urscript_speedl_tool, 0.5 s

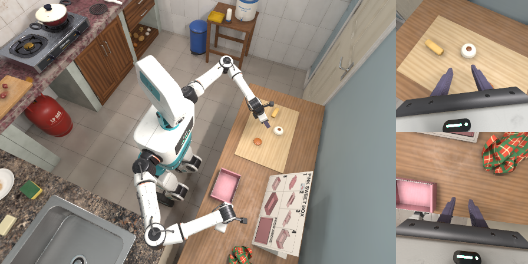R 125 1226 147, 0 100 0, -39 0 -92, 40. L 467 1258 773, 51 86 3, 21 -8 -97, 57. Base. Camera 1356, 0 87 49, 100 0 0

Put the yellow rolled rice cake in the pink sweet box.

speedl(in_tool([0.000, 0.000, 0.000, 0.00, 0.00, 0.00]), a=5) # right
rq_move(175) # right
speedl(in_tool([0.145, -0.138, 0.112, 0.59, -0.02, -0.83]), a=5) # left
rq_move(131) # left
set_base([0.000, 0.000, 0.000])
